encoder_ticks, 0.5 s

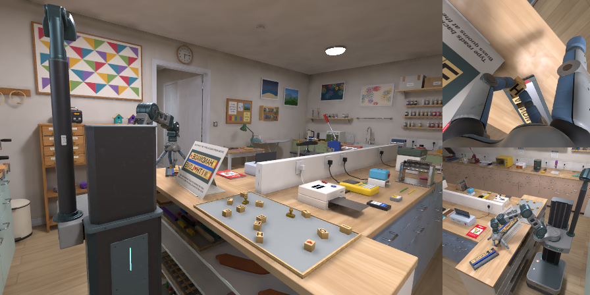R joints 46 8 25 90 1 66 -50, 419 -456 100, -1 1 -100, 100 -7 -1, 21, tips 0 -19 158, 118 0 143, 0 21 157, -118 0 143. Torso joints 576. Base. Camera -967 190 417, 79 -61 -13, -61 -79 3
2567,2143,2334,3070,2054,2796,1477,21,0,-19,158,118,0,143,0,21,157,-118,0,143,576,0,0,2048

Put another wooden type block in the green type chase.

2559,2160,2501,2871,2049,2819,1695,5,0,-17,157,118,0,143,0,16,156,-118,0,143,576,0,0,2048
